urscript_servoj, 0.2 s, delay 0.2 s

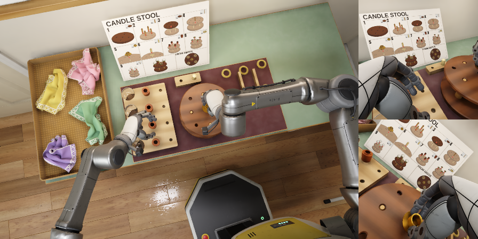R joints 83 33 -69 101 -129 88 -97, 597 37 157, 1 1 -100, 100 0 1, 20, tips 15 31 134, 26 66 135, 6 68 135, -11 47 60. L joints 51 85 -64 102 -62 30 -171, 584 273 167, -11 -53 -84, -98 21 0, 40, tips 14 -23 134, 26 -79 135, 6 -79 135, -11 -43 71. Torso joints 680. Base. Camera 423 217 1087, 17 -6 -98, -30 -95 0
servoj([1.4459, 0.5719, -1.1996, 1.7604, -2.2487, 1.5403, -1.6843]) # right
rq_move(206) # right
set_thumb([0.015, 0.031, 0.134]) # right
set_index([0.026, 0.066, 0.135]) # right
set_middle([0.006, 0.068, 0.135]) # right
set_ring([-0.011, 0.047, 0.060]) # right
servoj([0.8940, 1.4901, -1.1253, 1.7854, -1.0855, 0.5266, -2.9848]) # left
rq_move(158) # left
set_thumb([0.014, -0.023, 0.134]) # left
set_index([0.026, -0.079, 0.135]) # left
set_middle([0.006, -0.079, 0.135]) # left
set_ring([-0.011, -0.043, 0.071]) # left
set_torso([0.680])
set_base([0.000, 0.000, 0.0000])

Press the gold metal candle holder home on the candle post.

servoj([1.4452, 0.5704, -1.2007, 1.7595, -2.2500, 1.5399, -1.6837]) # right
rq_move(156) # right
set_thumb([0.014, 0.022, 0.134]) # right
set_index([0.026, 0.081, 0.134]) # right
set_middle([0.006, 0.081, 0.134]) # right
set_ring([-0.011, 0.044, 0.067]) # right
set_index([0.026, -0.078, 0.135]) # left
set_base([0.000, 0.000, -0.0001])
